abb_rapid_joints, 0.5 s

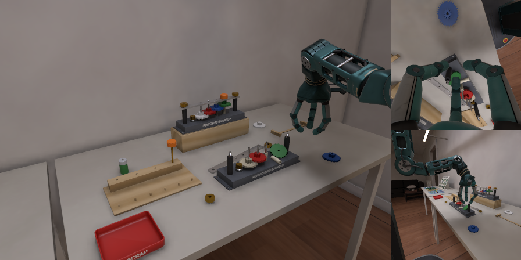R joints 9 -8 111 -29 -75 -133, 366 -99 927, 0 -1 -100, -56 83 0, 32, tips 0 -24 152, 21 12 152, -21 12 153. Torso joints 840. Base. Camera -151 546 1257, 83 -39 -40, -44 -90 -3
MoveAbsJ [8.9,-8.0,111.2,-29.5,-75.4,-132.6], vmax, fine, tool0;
g_MoveTo 32.1;
Set_thumb [0.0,-24.2,152.3];
Set_index [21.3,12.3,152.4];
Set_middle [-21.1,12.2,152.5];
Set_torso [840.2];
Set_base [0.0,0.0,0.0];

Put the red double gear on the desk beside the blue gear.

MoveAbsJ [-9.8,-4.5,108.1,-36.0,-85.8,-117.4], vmax, fine, tool0;
g_MoveTo 32.7;
Set_thumb [0.0,-24.3,152.3];
Set_index [22.2,12.2,152.4];
Set_middle [-21.6,12.5,152.9];
